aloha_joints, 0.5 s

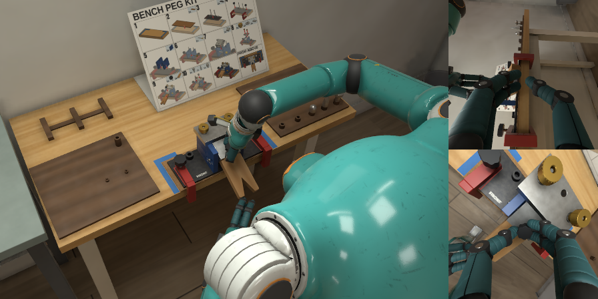R joints 79 30 -66 113 50 -100 133, 437 -2 93, 37 -1 -93, 70 -65 29, 14, tips 0 -16 145, 12 15 146, -12 16 146. L joints -5 28 -37 108 -27 17 35, 314 19 -6, 64 -77 0, 1 0 -100, 6, tips 0 12 145, 12 -11 147, -12 -11 146. Torso joints 460. Base. Camera -166 425 934, 54 -37 -75, -53 -85 3
[-0.091, 0.485, -0.638, 1.892, -0.473, 0.303, 0.619, 0.05, 0.000, 0.012, 0.145, 0.012, -0.011, 0.147, -0.012, -0.011, 0.146, 1.386, 0.531, -1.158, 1.970, 0.878, -1.739, 2.313, 0.11, 0.000, -0.016, 0.145, 0.012, 0.015, 0.146, -0.012, 0.016, 0.146, 0.460, 0.000, 0.000, 0.000]

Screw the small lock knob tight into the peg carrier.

[-0.091, 0.485, -0.639, 1.892, -0.473, 0.302, 0.618, 0.06, 0.000, 0.012, 0.145, 0.012, -0.012, 0.147, -0.012, -0.011, 0.147, 1.343, 0.512, -1.112, 1.971, 0.843, -1.779, 2.491, 0.00, 0.000, 0.014, 0.128, 0.012, -0.009, 0.135, -0.012, -0.009, 0.134, 0.460, 0.000, 0.000, 0.000]
